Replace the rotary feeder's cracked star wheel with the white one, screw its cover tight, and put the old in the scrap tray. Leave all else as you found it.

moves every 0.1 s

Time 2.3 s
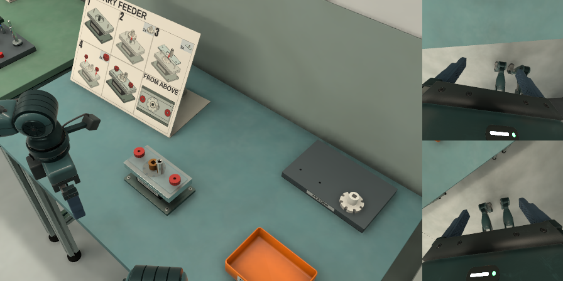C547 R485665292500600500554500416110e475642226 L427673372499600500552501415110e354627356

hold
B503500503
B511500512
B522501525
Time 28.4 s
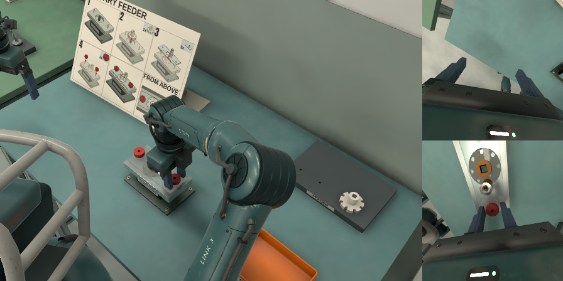C547 R476702400500600500561500579030e514619340 L372677452499600499594501467110e336632387

hold
hold
hold
hold
R500500500500477500500
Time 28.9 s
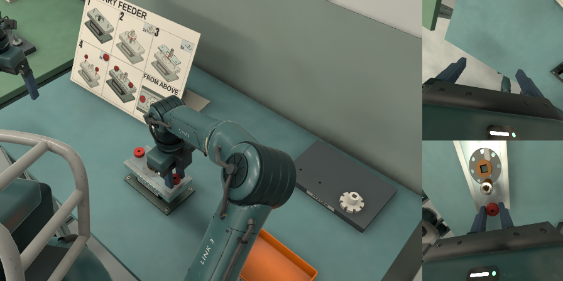C547 R476702400500600500561500579027e514619340 L372677452499600499594501467110e336632387

R500500500500454500500
R500500500500447500500
R500500500500447500500e514514505
R500500500500446500500
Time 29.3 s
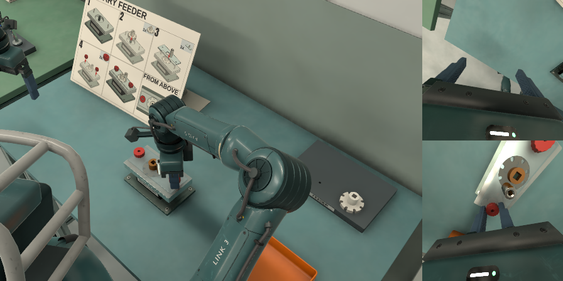C547 R475702400500600500481500598027e521625342 L372677452499600499594501467110e336632387

R500500500500446500500
R500500500500446500500
R500500500500446500500
R500500500500446500500e509513505
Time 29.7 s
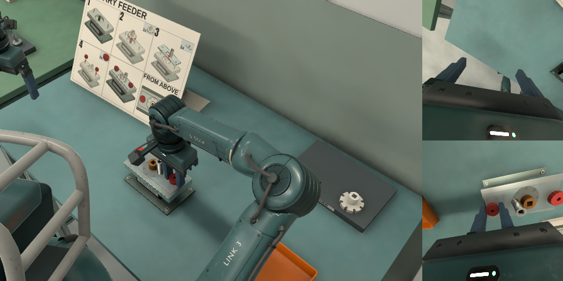C547 R475702399500600500422500562027e527632345 L372677452499600499594501467110e336632387

R500500500500446500500
R500500500500446500500
R500500500500446500500
R500500500500446500500e505511504
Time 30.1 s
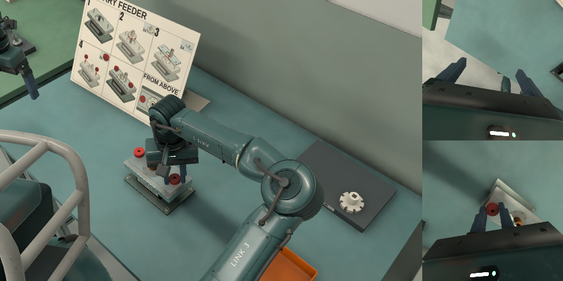C547 R476702398500600500403500476027e530638347 L372677452499600499594501467110e336632387

R501500500500445500500
R501500500500446500500
R501500500500446500500
R501500500500446500500e503510504
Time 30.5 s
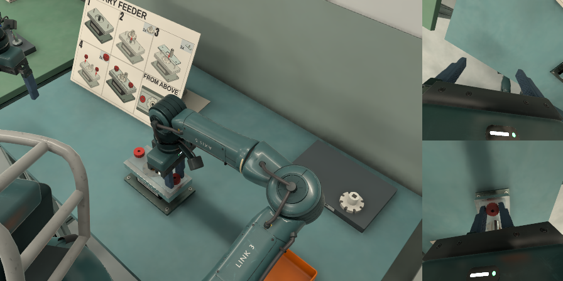C547 R477702398500600500452500412027e532643349 L372677452499600499594501467110e336632387

R501500500500445500500
R501500500500446500500
R501500500500446500500
R501500500500446500500e502509503
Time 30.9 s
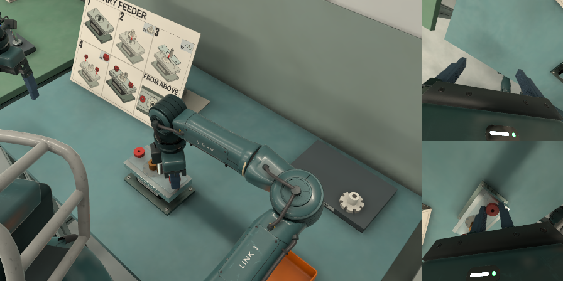C547 R477702399499600500530500405027e534648351 L372677452499600499594501467110e336632387

R501500500500446500500
R501500500500446500500
R501500500500446500500
R501500500500445500500e501506502
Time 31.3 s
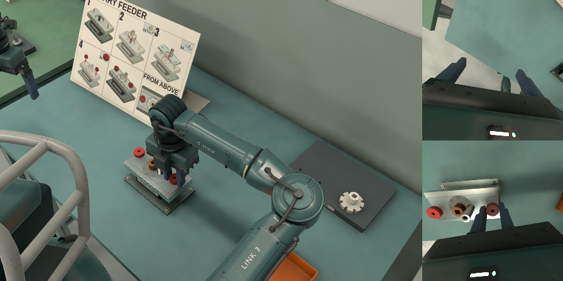C547 R478702400499600500590500457027e535653352 L372677452499600499594501467110e336632387

R501500500500446500500
R501500500500446500500
R501500500500449500515
R500500500500469500507
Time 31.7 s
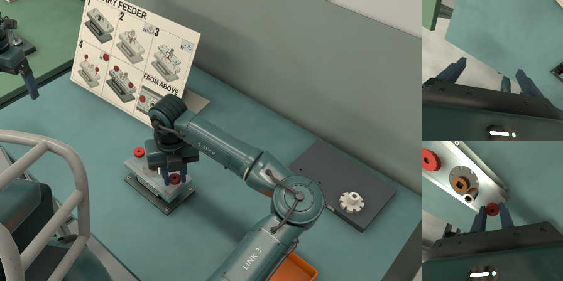C547 R477702400500600500595500530032e535656353 L372677452499600499594501467110e336632387

R500500500500488500500
hold
R500500500500504500500
R500500500500523500500
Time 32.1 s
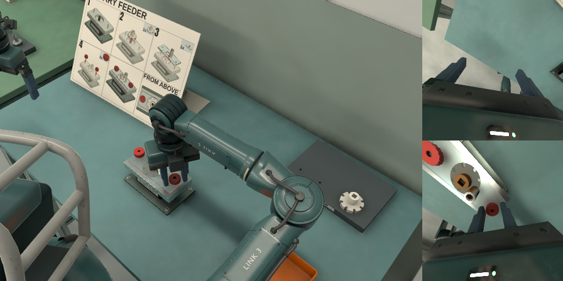C547 R477702400500600500596500528034e535656353 L372677452499600499594501467110e336632387

R500500500500542500500e499491497
R500500500500550500500
R500500500500551500500
R500500500500553500500
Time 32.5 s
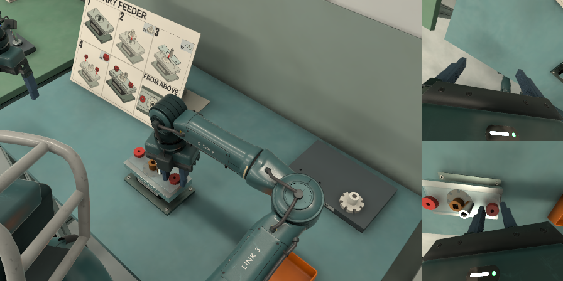C547 R478702400500600500589500455034e535653352 L372677452499600499594501467110e336632387

R500500500500552500500e498489497
R499500500500552500500
R500500500500552500500
R500500500500552500500
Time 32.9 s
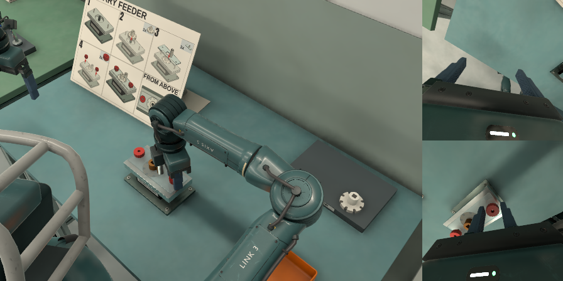C547 R478702399500600500531500405034e534649351 L372677452499600499594501467110e336632387

R500500500500552500500e497488496
R500500500500552500500
R500499500500552500500
R500500500500552500500
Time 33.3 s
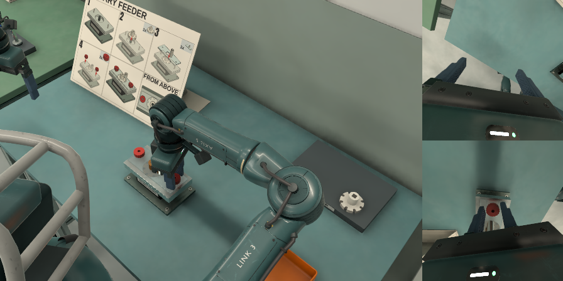C547 R477702398500600500464500407034e533644349 L372677452499600499594501467110e336632387

R500500500500552500500e495487496
R500500500500552499500
R500500500500553499500
R500500500500553500500
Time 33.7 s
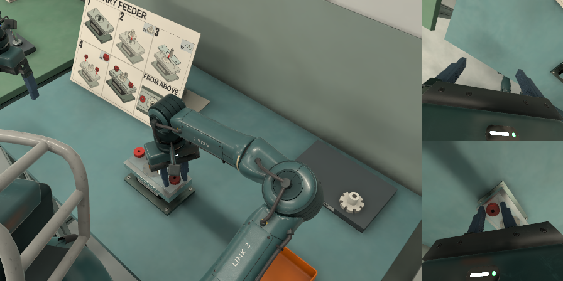C547 R476702398500600500405500469034e531639348 L372677452499600499594501467110e336632387

R500500500500552500500e494486494
R500500500500552500500
R499499500500551500500
R500500500500551500500
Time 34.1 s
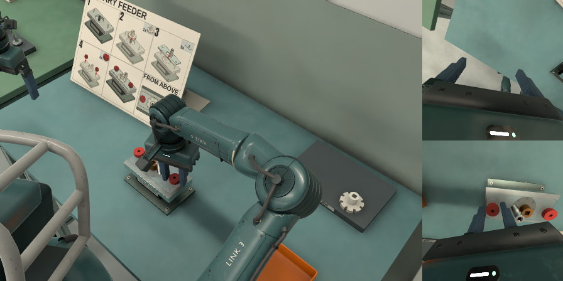C547 R475702399500600500407500536034e528634346 L372677452499600499594501467110e336632387

R500500500500552499500
R500500500500552500500e488484494
R500500500500552500500
R500500500500552500500
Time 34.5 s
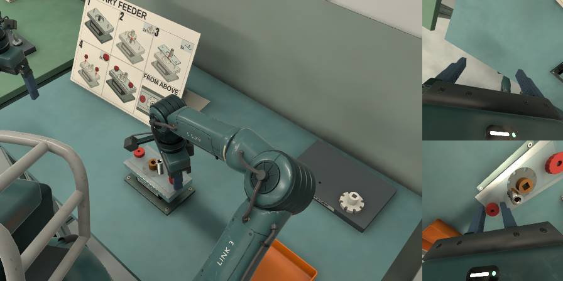C547 R475702400500600500469500595034e523627343 L372677452499600499594501467110e336632387

R500500500500552500500
R500499500500552500500
R500499499500548500500
R500500500500530500500
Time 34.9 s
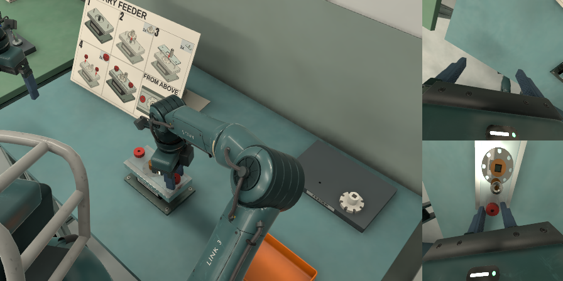C547 R476702400500600500540500592034e518621341 L372677452499600499594501467110e336632387

R500500500500510500500
R500500500
R500500500500500500487
hold
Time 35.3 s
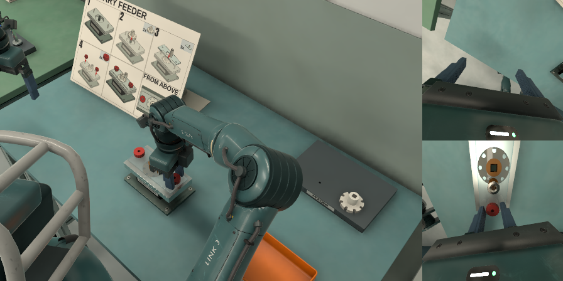C547 R476702400500600500543500590028e517621341 L372677452499600499594501467110e336632387

hold
hold
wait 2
R500500500500478500500
R500500500500456500500
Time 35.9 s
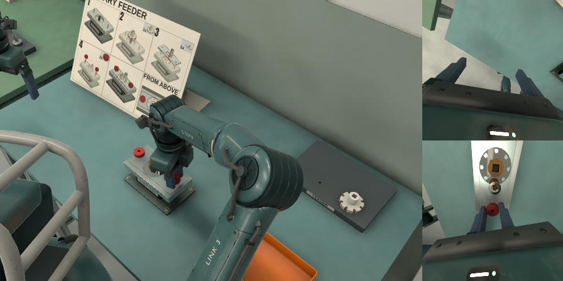C547 R476702400500600500532500595027e518622341 L372677452499600499594501467110e336632387

R500500500500448500500
R500500500500448500500e512513506
R500500500500448500500
R500500500500448500500
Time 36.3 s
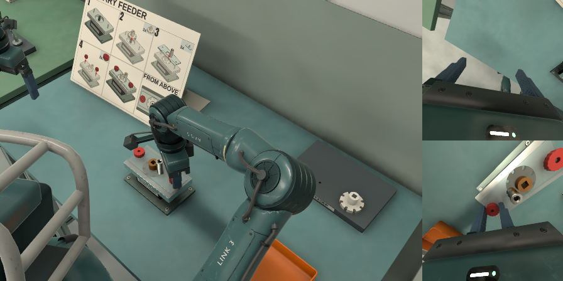C547 R475702399500600500455500589027e524628344 L372677452499600499594501467110e336632387

R500500500500447500500
R500500500500447500500
R501500500500448500500e507512504
R501500500500447500500
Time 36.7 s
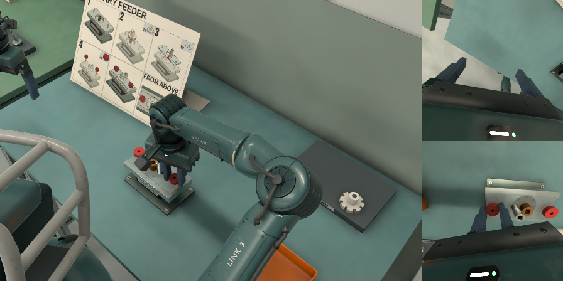C547 R475702399500600500405500530027e528634346 L372677452499600499594501467110e336632387

R501500500500448500500
R501500500500448500500
R501500500500448500500e505511504
R501500500500448500500
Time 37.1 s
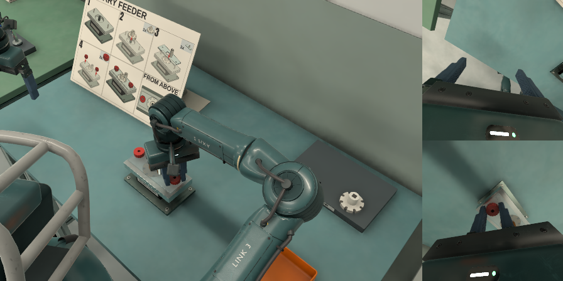C547 R476702398500600500407500463027e531640348 L372677452499600499594501467110e336632387

R501500500500448500500
R501500500500447500500
R500500500500447500500e503509503
R500500500500448500500
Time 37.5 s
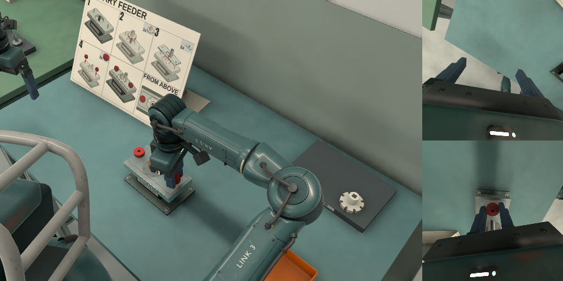C547 R477702398500600500461500408027e533645350 L372677452499600499594501467110e336632387

R500500500500447500500
R501500500500447500500
R501500500500448500500e502508503
R500500500500447500500
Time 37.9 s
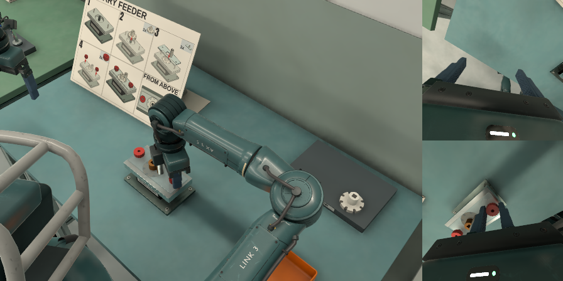C547 R478702399500600500539500408027e534649351 L372677452499600499594501467110e336632387

R500500500500448500500
R500500500500448500500
R500500500500447500500e501507502
R500500500500448500500
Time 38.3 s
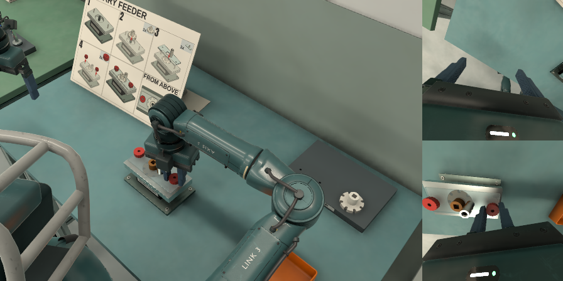C547 R477702400500600500596500472027e535653352 L372677452499600499594501467110e336632387

R500500500500448500500
R500500500499451500500
R500499500499470500500
R500498500500490500500
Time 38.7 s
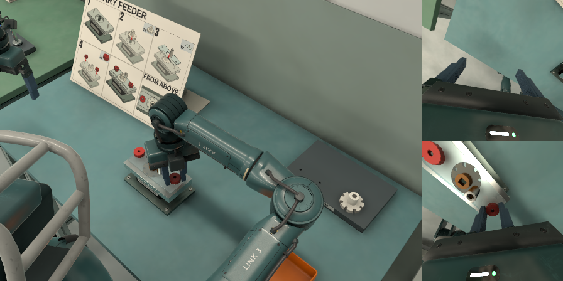C547 R477701400500600499593501536027e535657354 L372677452499600499594501467110e336632387

R500498500
hold
R500500500500500500500
hold
hold
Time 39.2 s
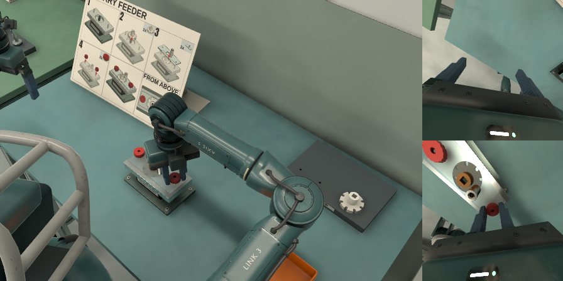C547 R477701400500600500593500537027e535657354 L372677452499600499594501467110e336632387

R500495500
R500490500
R500485499500503500500
R499483496500506500500e498486496
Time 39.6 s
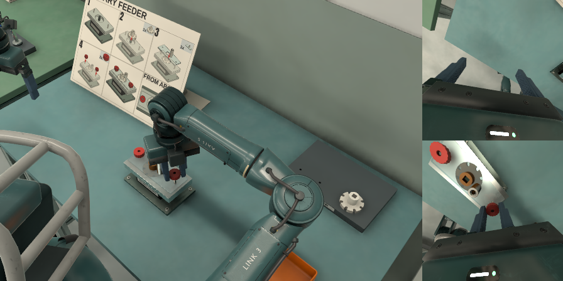C547 R477696400500600500594500534027e535655353 L372677452499600499594501467110e336632387

R496488482500510500500e503487492
R493496466500514500500
R492503458500516500500
R492509458499517500500
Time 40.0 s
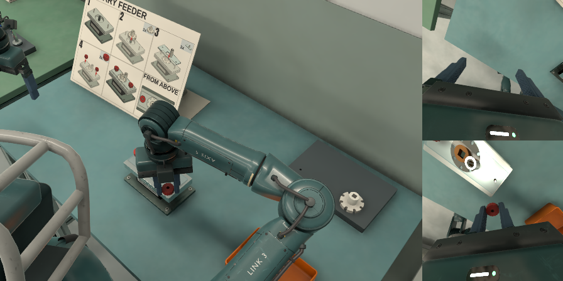C547 R474695386500600500599500514027e537651349 L372677452499600499594501467110e336632387

R494522467499517500500
R496534478499517500500e508508495
R498540489499516500500e506511499
R499540496500515500500e505514502
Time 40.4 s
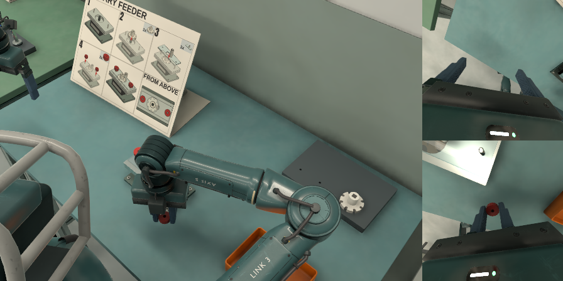C547 R473708377500600499600500491027e540654346 L372677452499600499594501467110e336632387

R500533499500512500500e502514504
R500524500500508500500e502511503
R500516501e501507502
R499511501e501503501
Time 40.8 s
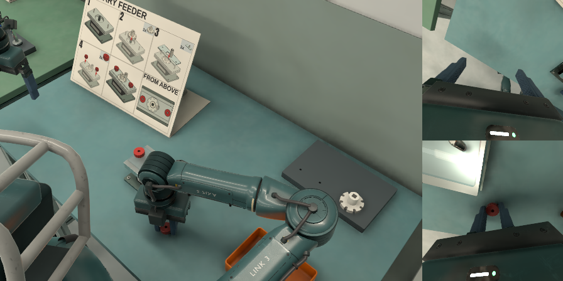C547 R473720377500600499598500479027e541659348 L372677452499600499594501467110e336632387

R500506500500500500500e501502500
R500502500500500500515
R500502500500500500511
hold
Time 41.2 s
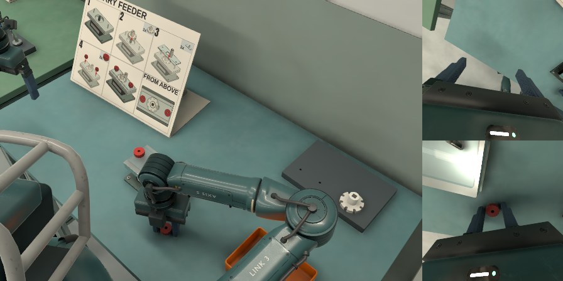C547 R473720377500600499598500479037e541659348 L372677452499600499594501467110e336632387

hold
hold
hold
R500494500
R500487500500501500500
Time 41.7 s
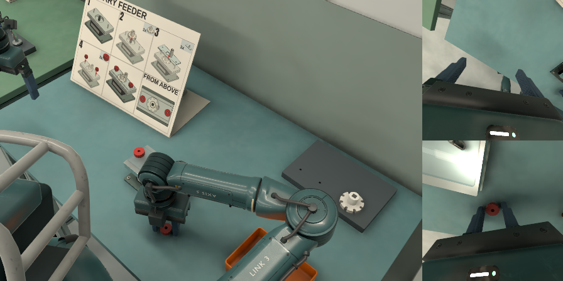C547 R473719377500600500598500479038e541659348 L372677452499600499594501467110e336632387

R500475501500504500505
R500465501500508500500
R500456501500512500500
R499453502500514500497e494474493
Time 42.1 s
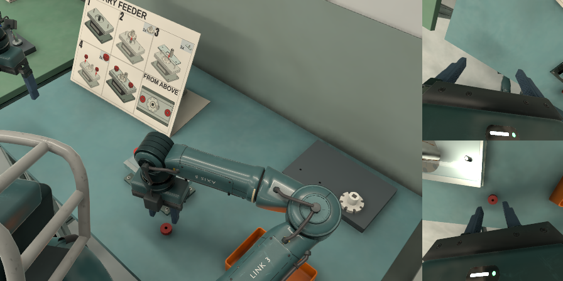C547 R473703377500600500594500465043e540652346 L372677452499600499594501467110e336632387

R494455511500516500500
R489463523500516500500
R485477536500515500500
R481491543500515500500
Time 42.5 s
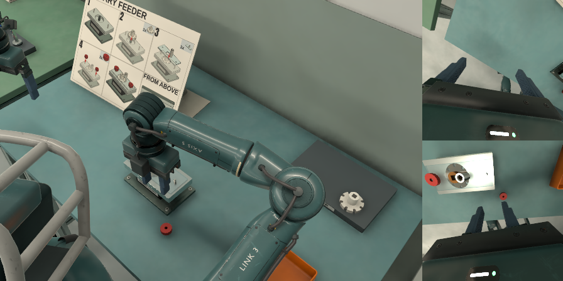C547 R469689386500600500585500447040e532643349 L372677452499600499594501467110e336632387

R479498547500516500500
R480500548500515500500e464497523
R480501547501515500500
R480502546501515500500
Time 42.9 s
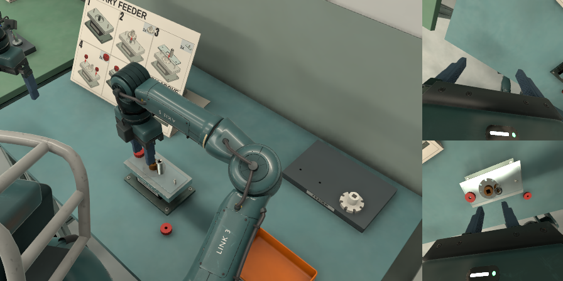C547 R459688409500600499568500426040e517642360 L372677452499600499594501467110e336632387

R483507540501513500500
R487512532501510500500
R493513519501505500500
R497511507
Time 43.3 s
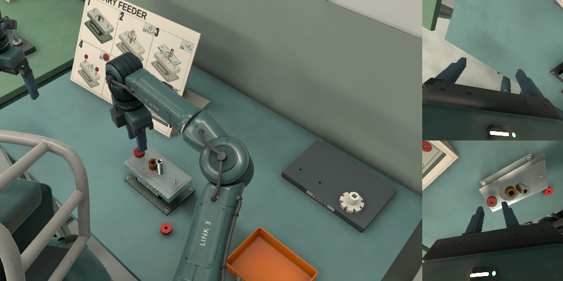C547 R454693420500600499558500419040e505645366 L372677452499600499594501467110e336632387

R499507502
R500504501
hold
R501502500
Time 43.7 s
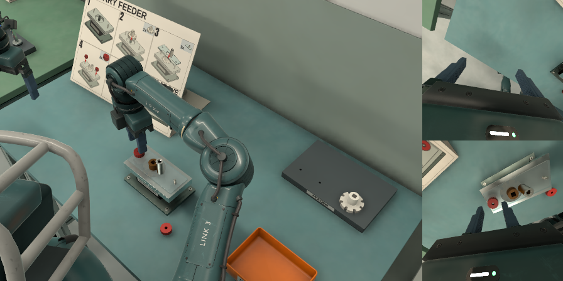C547 R454694420500600500559500419040e505646367 L372677452499600499594501467110e336632387

R500501500
hold
hold
hold
R500503500500503500496
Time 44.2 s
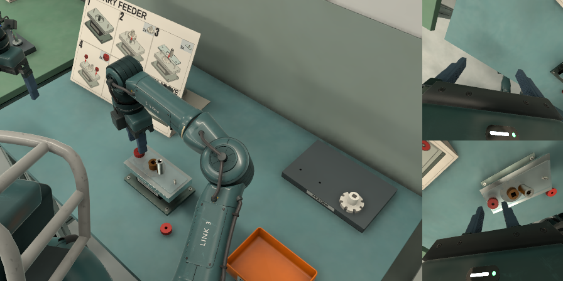C547 R454695420500600500559500419040e505646367 L372677452499600499594501467110e336632387

R500507500500506500500
R500512500500510500500
R500516500500513500500
R500515500500513500500
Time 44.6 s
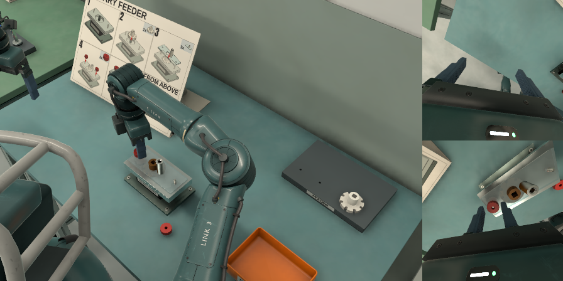C547 R454699420500600500547500412036e506648367 L372677452499600499594501467110e336632387

R500512500500514500500
R500507499500529500500
R500502499500546500500e498491497
R500499500500553500500
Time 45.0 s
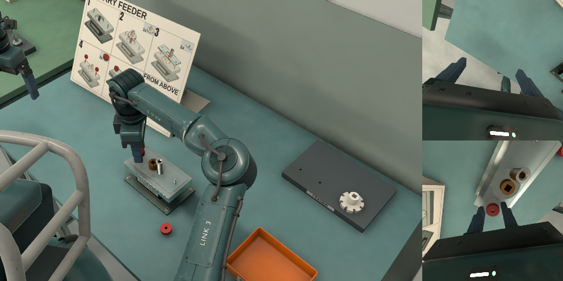C547 R454703419500600500504500400036e506647367 L372677452499600499594501467110e336632387

R500500500500554500500
R500500500500555500500
R500500500500555500500
R500500500500554500500e494488496
